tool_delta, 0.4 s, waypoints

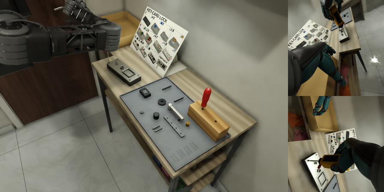R -230 566 1041, 46 85 -26, 48 1 88, 36, tips 13 19 124, 20 70 125, 4 70 125, -13 71 121. L -362 633 1264, 0 100 0, -84 0 54, 96, tips 15 12 123, 21 -106 124, 4 -106 125, -13 -107 122. Base. Camera 783, 0 71 71, 100 1 0

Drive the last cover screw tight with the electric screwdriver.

R501499502501500500485t503536488i500481494m501490497r501494499 L500500500500500500500t500500500 B500500500
